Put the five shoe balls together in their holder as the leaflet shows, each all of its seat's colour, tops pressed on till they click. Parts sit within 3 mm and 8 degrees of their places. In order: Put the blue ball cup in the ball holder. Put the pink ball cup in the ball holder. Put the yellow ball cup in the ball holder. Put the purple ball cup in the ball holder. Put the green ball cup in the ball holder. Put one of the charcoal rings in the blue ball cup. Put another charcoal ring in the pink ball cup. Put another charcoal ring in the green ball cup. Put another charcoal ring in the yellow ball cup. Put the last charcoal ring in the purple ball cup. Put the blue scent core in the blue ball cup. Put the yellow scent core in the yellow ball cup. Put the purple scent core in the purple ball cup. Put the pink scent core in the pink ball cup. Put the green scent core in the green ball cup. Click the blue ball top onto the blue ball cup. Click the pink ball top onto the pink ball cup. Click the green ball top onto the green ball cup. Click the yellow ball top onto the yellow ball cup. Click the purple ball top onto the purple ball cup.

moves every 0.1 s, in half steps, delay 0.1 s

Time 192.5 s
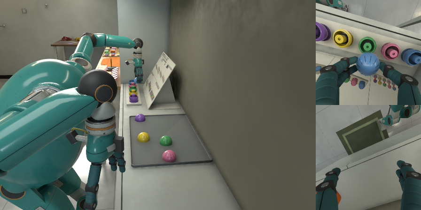C522 R473590355500600500522500597126t500425646i512574647m488574647e413565326 L467606634500600499457501590046t500532645i512469646m488468646e401542603

L487498605503450501500
L488504598502452499500
L487514587502456499500
L490520564501466502500
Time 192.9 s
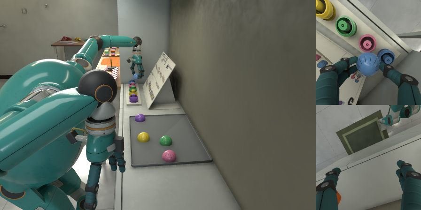C522 R473590355500600500522500597126t500425646i512574647m488574647e413565326 L464607656500600499426501568046t500532645i512469646m488468646e412548605

L494522540503478501500
L498516519
hold
hold
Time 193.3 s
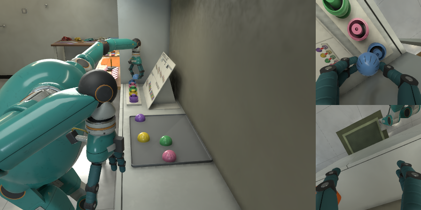C522 R473590355500600500522500597126t500425646i512574647m488574647e413565326 L462611664500600500418500557046t500532645i512469646m488468646e417552605

hold
hold
hold
hold
L484500499
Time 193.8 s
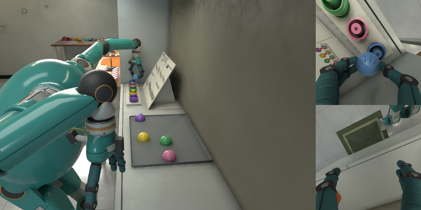C522 R473590355500600500522500597126t500425646i512574647m488574647e413565326 L462611664500600500418500557046t500532645i512469646m488468646e416551605

L470502496
L465508496
L470514496
L479516498498500501500
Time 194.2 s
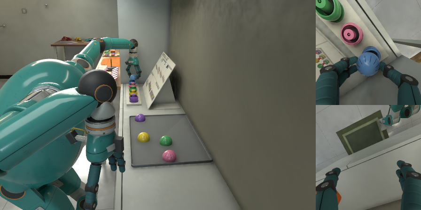C522 R473590355500600500522500597126t500425646i512574647m488574647e413565326 L456612663500600501418500557046t500532645i512469646m488468646e409548605

L488518499
L496518500
L498514501
L500514500
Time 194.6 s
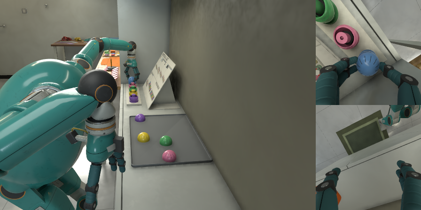C522 R473590355500600500522500597126t500425646i512574647m488574647e413565326 L454616663500600500418500557046t500531645i512469646m488468646e409548605

L500514500
L503512501
L501512502
hold
